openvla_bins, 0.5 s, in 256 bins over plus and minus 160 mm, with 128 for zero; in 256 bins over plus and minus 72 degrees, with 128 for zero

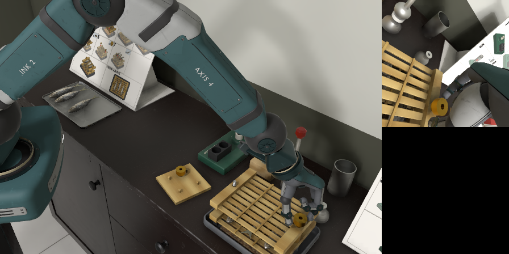R 230 190 802, -2 94 33, 94 -10 34, 23, tips 15 20 124, 15 74 125, 7 44 74. Base. Camera 1597, 1 -80 -60

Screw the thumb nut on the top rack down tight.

126 128 129 98 107 92 63 128 128 128 128 128 128 128 128 128 128 128 128
